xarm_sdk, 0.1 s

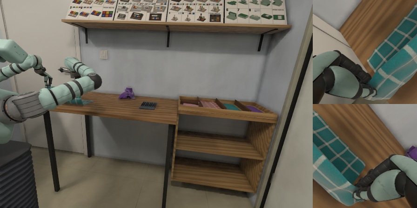R 634 -130 928, -16 0 -99, 99 2 -16, 0, tips 13 33 106, 19 43 106, 3 41 106. L 633 123 927, -15 1 -99, -99 2 15, 0, tips 12 -32 106, 18 -43 106, 4 -45 106. Base. Camera -390 -849 1158, 95 13 -27, 15 -99 6
right.set_servo_cartesian([633.5, -130.2, 927.7, -171.0, -0.2, 90.9])
right.set_gripper_position(0)
right.move_thumb(13.0, 33.3, 105.8)
right.move_index(18.7, 43.0, 105.8)
right.move_middle(2.7, 41.5, 105.9)
left.set_servo_cartesian([632.9, 123.5, 926.7, 171.5, 0.2, -91.4])
left.set_gripper_position(0)
left.move_thumb(11.8, -32.1, 105.9)
left.move_index(18.1, -43.4, 105.7)
left.move_middle(3.6, -44.7, 106.5)
base.move(0.0, 0.0, 0.0)

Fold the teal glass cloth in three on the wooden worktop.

right.set_servo_cartesian([617.6, -130.7, 927.7, -170.7, -0.3, 90.9])
right.move_thumb(13.7, 50.9, 99.5)
right.move_index(16.4, 33.3, 101.9)
right.move_middle(4.0, 36.0, 102.9)
left.set_servo_cartesian([616.8, 123.4, 926.5, 171.1, 0.2, -91.4])
left.move_thumb(13.9, -51.3, 99.1)
left.move_index(16.6, -32.1, 100.9)
left.move_middle(4.0, -36.9, 102.6)
base.move(14.0, 0.0, 0.0)
